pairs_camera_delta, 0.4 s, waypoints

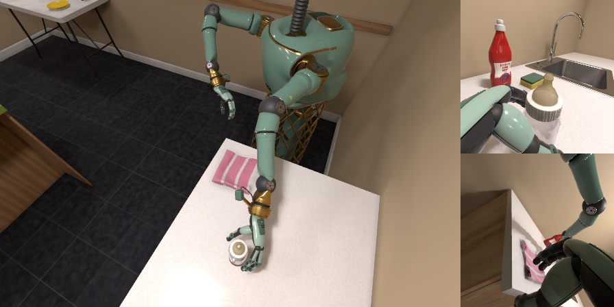R -13 -165 891, -2 88 48, 54 42 -73, 50, tips 13 8 104, 18 71 105, 3 71 105. L 20 270 580, -69 67 28, -49 -71 50, 72, tips 13 2 104, 18 -81 105, 4 -85 105. Camera 714, 0 -57 -82

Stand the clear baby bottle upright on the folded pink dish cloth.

R: position x=+0 y=+0 z=+0 rotation rx=-0.1 ry=+0.1 rz=+0.0 grip=+1 thumb thumb_x=+0 thumb_y=+0 thumb_z=+0 index index_x=+0 index_y=+0 index_z=+0 middle middle_x=+0 middle_y=+1 middle_z=+0 | L: position x=+0 y=+1 z=+0 grip=-16 thumb thumb_x=+0 thumb_y=-10 thumb_z=+0 index index_x=+0 index_y=+7 index_z=+0 middle middle_x=+0 middle_y=+8 middle_z=+0
